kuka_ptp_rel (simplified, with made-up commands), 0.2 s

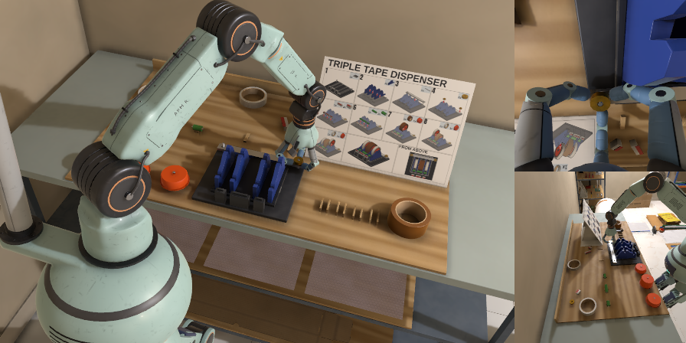R joints 30 43 91 6 39 -93, 459 -275 40, 0 0 -100, 52 85 0, 31, tips 0 -24 132, 21 11 132, -18 14 132. Torso joints 280. Base. Camera -612 -478 1035, 69 21 -69, 32 -95 3

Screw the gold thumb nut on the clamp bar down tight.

GRIP(31.4)
